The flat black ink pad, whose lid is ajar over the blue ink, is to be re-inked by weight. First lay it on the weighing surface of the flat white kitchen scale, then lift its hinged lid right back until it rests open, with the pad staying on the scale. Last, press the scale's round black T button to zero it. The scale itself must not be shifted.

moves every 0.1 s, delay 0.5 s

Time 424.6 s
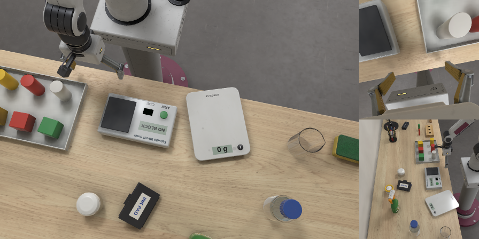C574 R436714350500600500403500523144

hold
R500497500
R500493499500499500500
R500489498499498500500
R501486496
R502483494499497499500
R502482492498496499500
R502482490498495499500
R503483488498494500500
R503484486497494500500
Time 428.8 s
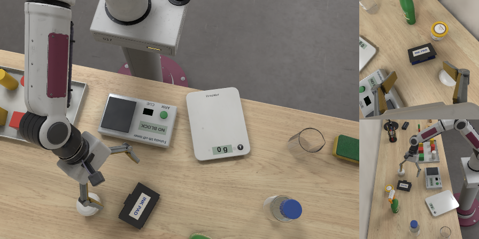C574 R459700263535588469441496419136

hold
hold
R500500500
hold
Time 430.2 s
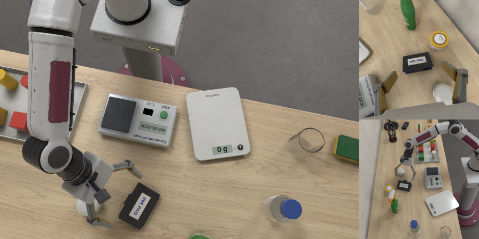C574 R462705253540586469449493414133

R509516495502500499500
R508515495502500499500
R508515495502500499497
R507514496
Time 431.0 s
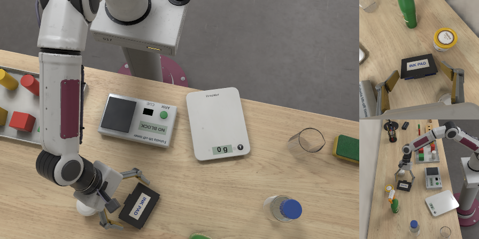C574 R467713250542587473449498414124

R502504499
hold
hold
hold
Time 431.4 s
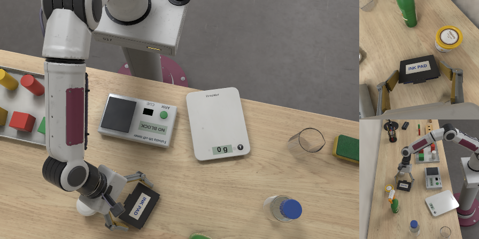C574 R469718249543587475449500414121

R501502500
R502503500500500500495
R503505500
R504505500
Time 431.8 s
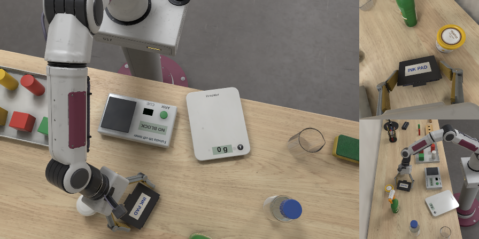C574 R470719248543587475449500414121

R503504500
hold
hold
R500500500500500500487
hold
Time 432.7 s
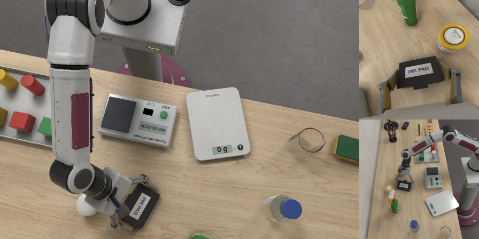C574 R471721248543587475449500414112

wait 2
R500498500
R500495500
R500492501
R501490502
R502489502
R503488503
R504487504
R504487505500499499500
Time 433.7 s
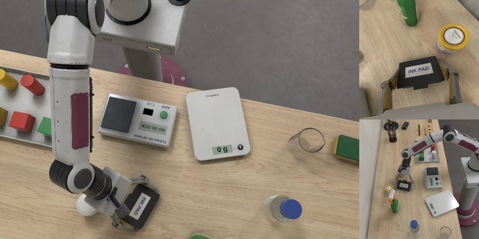C574 R471721248543587475449500414109

R505488505
R505489506
R507490508501498500500
R508490510
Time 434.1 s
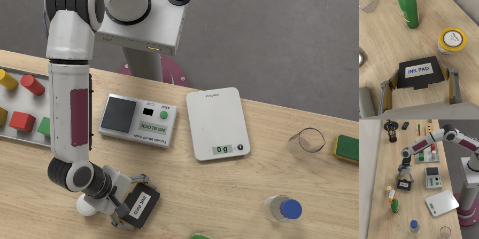C574 R471717249543587475449500414109

R511490513500496500500
R513490517500496500500
R517490521500494500500
R520490525500493500500
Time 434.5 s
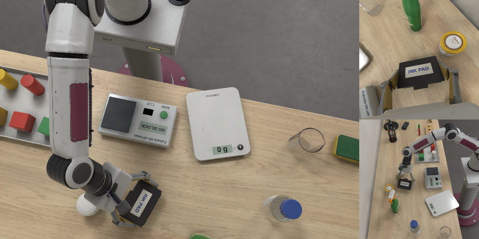C574 R473714251544586475450501413109

R523491529501492500500
R525491532501492500500
R527492536501491500500
R529492538500490500500
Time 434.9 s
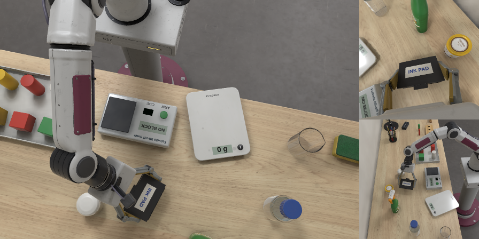C574 R476711255545586477453501412109

R530493539500490500500
R531495538500490500500
R530497537501490500500
R530498536501490500500
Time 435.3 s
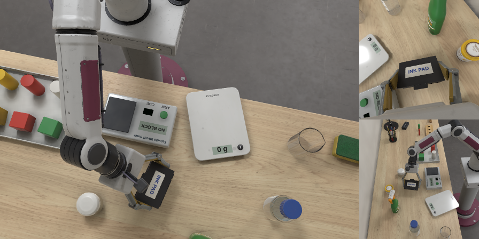C574 R484708263546587480460501408109

R529498536501490500500
R529499536500490500500
R530500538500490500500
R533503540500490500500
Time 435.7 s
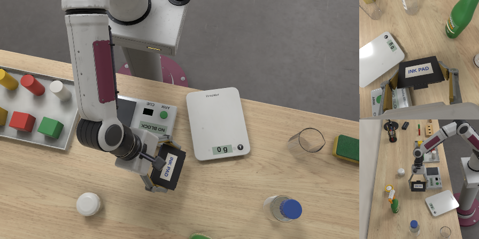C574 R493706275548587485470500405109

R533504542501490499500
R533505542501490499500
R530505540501491499500
R528505537500491500500
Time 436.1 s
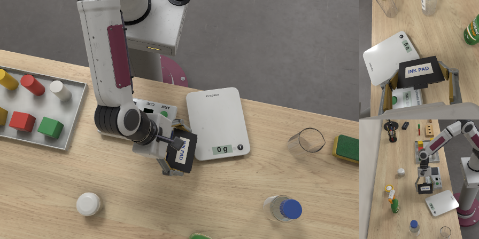C574 R502705286549587490480500402109

R524506532500492500500
R521505528500493500500
R516506522501495500500
R512506516501496500500
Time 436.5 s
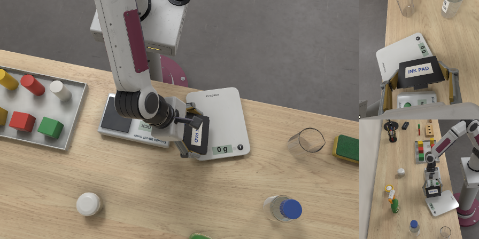C574 R513707299550586496490501400109

R508507511500497500500
R506507507
R504507505
R503507504500499500500
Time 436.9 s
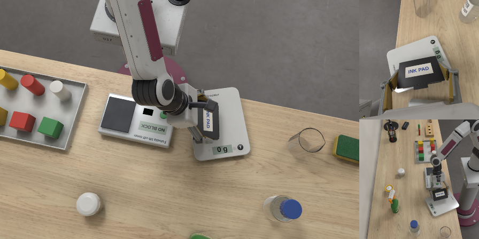C574 R520708309550587500499500400109

R502507504
R502507503
R501507502
R501507501
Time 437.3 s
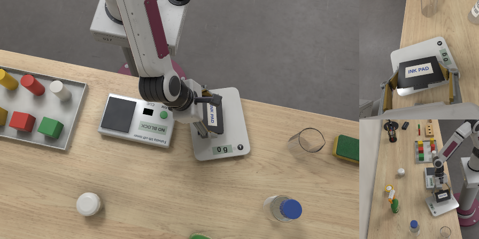C574 R523711312550587501502501400109

R501507500
R501506500
hold
R500502500
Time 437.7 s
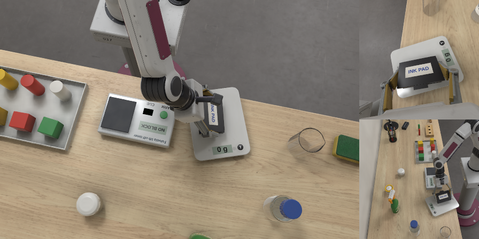C574 R524713313550587502503501400109

hold
hold
R500500500
R500501500
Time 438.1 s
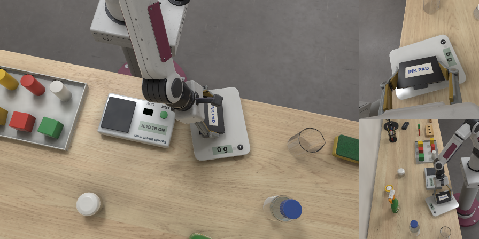C574 R524715313550587502503501400109

R500502500
R500503500
hold
R500502500
R500502500
hold
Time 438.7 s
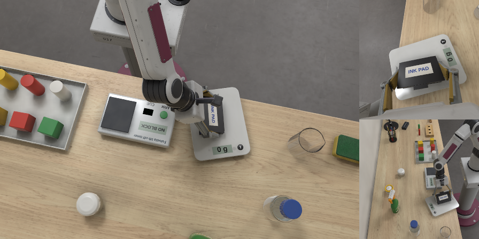C574 R524715313550587502503501400109

R500502500
hold
R500502500
R500500500
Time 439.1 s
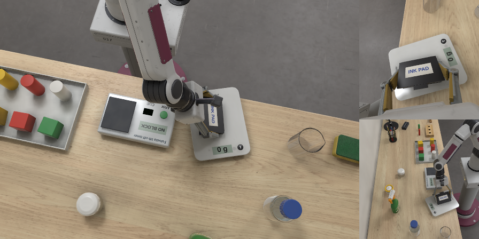C574 R524716313550587502503501400109

hold
hold
hold
hold
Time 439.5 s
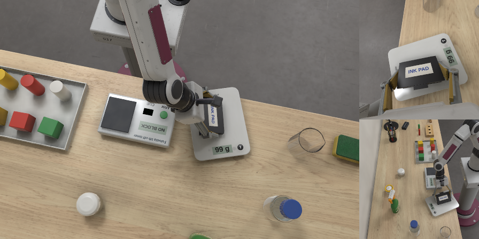C574 R524717313550587502503500400109

hold
R500500500500500500515
hold
hold
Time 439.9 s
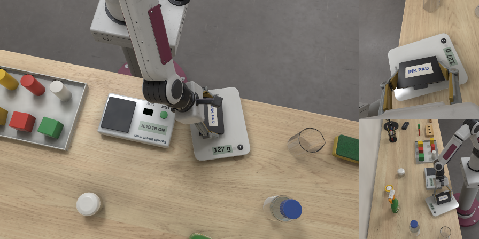C574 R524717313550587502503500400109

hold
hold
hold
hold
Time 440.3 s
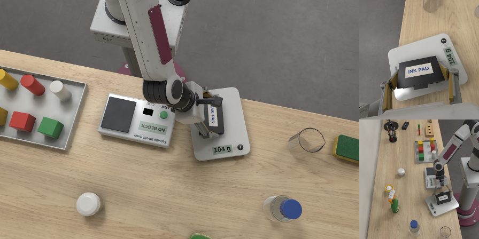C574 R524717313550587502503500400109

R499499501500499499500
R498498501
R495497500500500497500
R492495499499500496500
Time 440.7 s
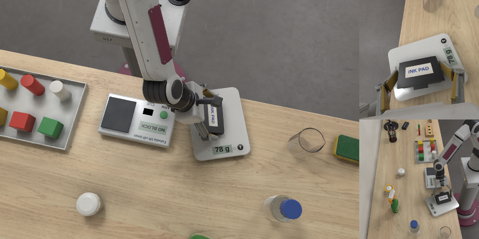C574 R524717313550587502503500400125

R488494499499500494500
R485492499499500493500
R482491499499500491500
R480491499499500490500
R479493499499500489500
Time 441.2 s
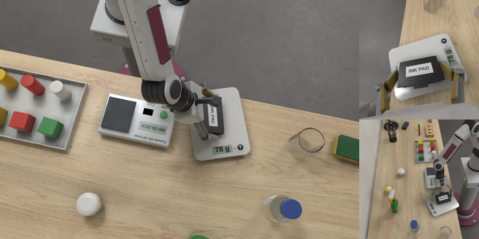C574 R524716314551586502503500400125

R479495499498499490500
R480496499498499490500
R482497499499500491500
R486498500499500493500
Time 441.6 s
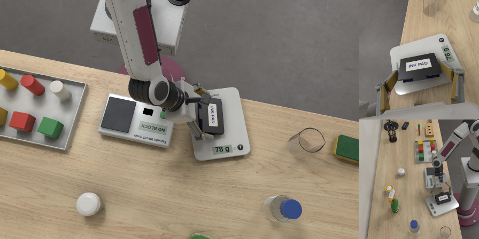C574 R520714313557582501503499400125

R490499500500500495500
R494499500
R496500500500500498500
hold
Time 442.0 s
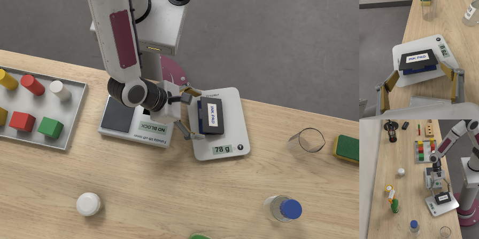C574 R513712313565576500504497400125

hold
hold
hold
R501500500500500500466
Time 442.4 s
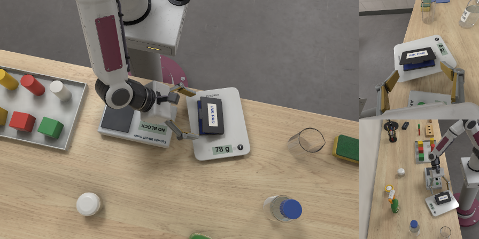C574 R509712313570571499503496400125

hold
hold
R501500500
hold
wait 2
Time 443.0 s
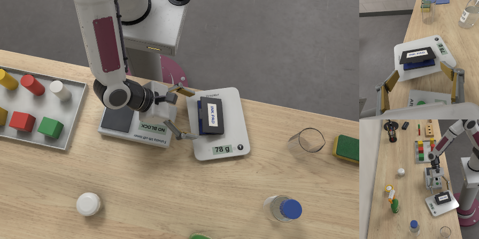C574 R509712313571570499503496400125

hold
R500500500500500500465
R501501500
R502501500500500500460
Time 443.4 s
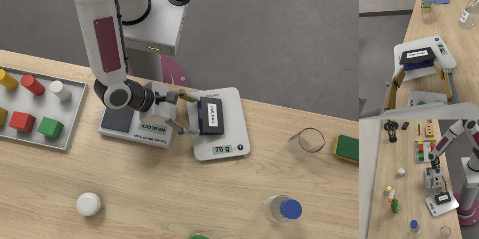C574 R509712313571570499503495400091

R502501500500500500460
R502501500500500500460
R503502499500500500460
R503502499500500500460
R503503499500500500460
R503503500500500500460
R503503500500500500460
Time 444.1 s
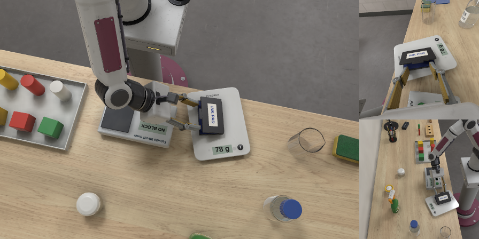C574 R510712313571570499503495400053

hold
hold
hold
hold
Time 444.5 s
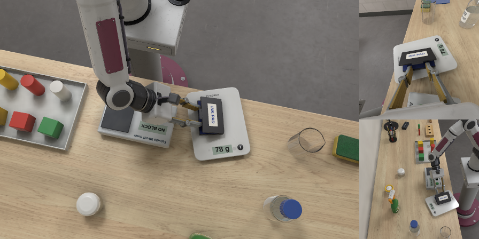C574 R511712313571570499503496400030

hold
hold
R501499500
R503498500499500501500
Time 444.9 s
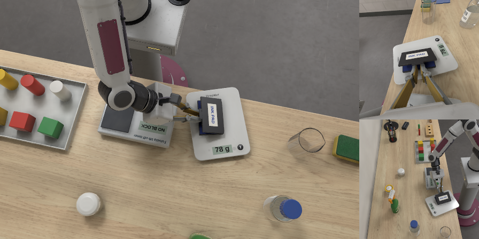C574 R511713313571570499503496400006

R504496500
R504495500
R504495500499500501500
R504494500498500501500
R504493500
R504492501498500501500
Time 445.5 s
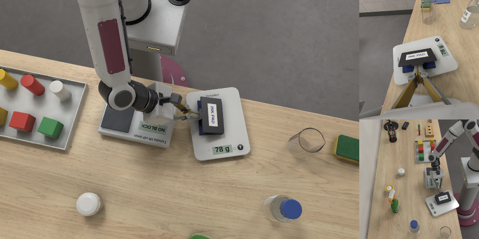C574 R512713313571571499503495400000

R504492501498500501500
R505491501498500502500
R506491501497500502500
R507491500
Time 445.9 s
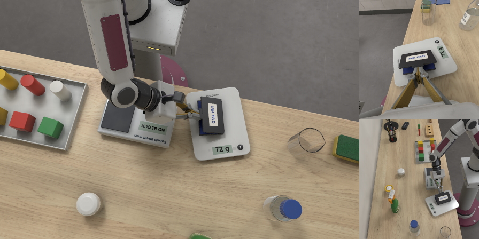C574 R513711313570571498503494400000

R508492500498500502500
R508492500498501503500
R508492500498501504500
R508492500499501504500
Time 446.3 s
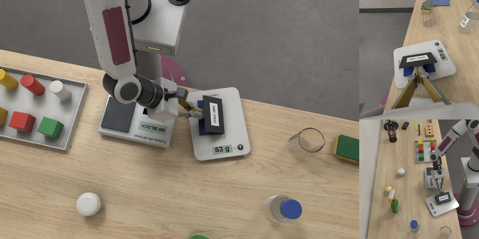C574 R514709313569572496503492400000

R509493500499500504500
R509492500499500504500
R510493500499500504500
R510493500499501503500
